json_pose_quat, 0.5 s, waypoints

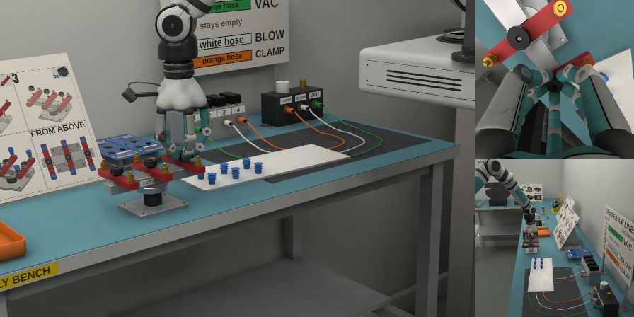R 477 371 981, 0 0 -100, -2 -100 0, 19, tips 0 -18 146, 17 -6 147, 10 14 147, -10 14 147, -17 -6 146. Camera -722 1301 1399, 71 -64 -28, -67 -74 -3
{"arm": {"position": [0.477, 0.371, 0.981], "rotation": [0.001, 1.000, -0.009, -0.001], "gripper": 0.019, "thumb": [0.000, -0.018, 0.146], "index": [0.017, -0.006, 0.147], "middle": [0.010, 0.014, 0.147], "ring": [-0.010, 0.014, 0.147], "little": [-0.017, -0.006, 0.146]}}

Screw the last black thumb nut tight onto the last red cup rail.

{"arm": {"position": [0.477, 0.371, 0.980], "rotation": [0.002, 0.956, -0.293, -0.002], "gripper": 0.003, "thumb": [0.000, -0.008, 0.141], "index": [0.002, -0.003, 0.138], "middle": [0.002, 0.002, 0.139], "ring": [-0.004, 0.000, 0.139], "little": [-0.002, 0.000, 0.137]}}
